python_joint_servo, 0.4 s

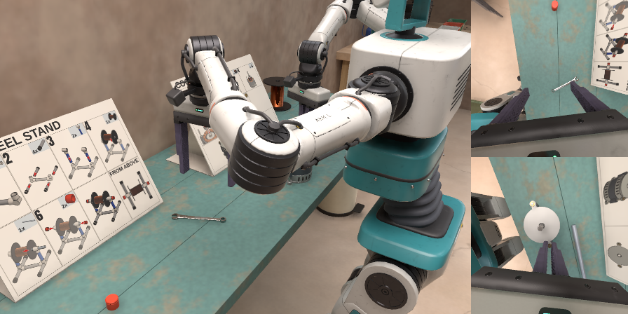R joints 114 22 -111 124 -77 69 27, 315 -61 98, -1 -1 -100, 93 -38 0, 9. L joints 95 86 -78 123 100 -104 -43, 330 381 178, 0 0 -100, 99 13 0, 108. Torso joints 376. Base. Camera -172 991 618, 51 -73 -45, -82 -58 0
right.servo_j([1.981, 0.388, -1.937, 2.160, -1.344, 1.207, 0.473])
right.gripper.move(0.009)
left.servo_j([1.665, 1.494, -1.358, 2.155, 1.749, -1.820, -0.757])
left.gripper.move(0.108)
torso.move(0.376)
base.move(0.000, 0.000, 0.000)

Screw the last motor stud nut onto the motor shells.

right.servo_j([2.050, 0.361, -2.009, 2.160, -1.306, 1.126, 1.358])
right.gripper.move(0.008)
left.servo_j([1.663, 1.494, -1.360, 2.153, 1.748, -1.818, -0.759])
